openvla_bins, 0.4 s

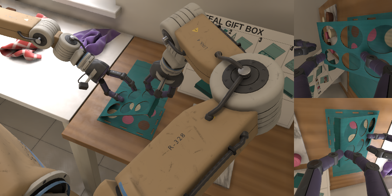R 27 -14 754, -23 45 86, -88 -47 1, 0, tips 0 -7 146, 0 10 147. L -67 -15 813, 77 60 21, -52 40 76, 69, tips 0 43 144, 0 -43 145. Base. Camera 710, 6 -65 -76

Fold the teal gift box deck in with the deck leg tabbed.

129 133 134 128 128 125 0 128 138 123 128 115 121 128 128 128 128 128 128 143 128 128 128 128 128 128 128 128 128
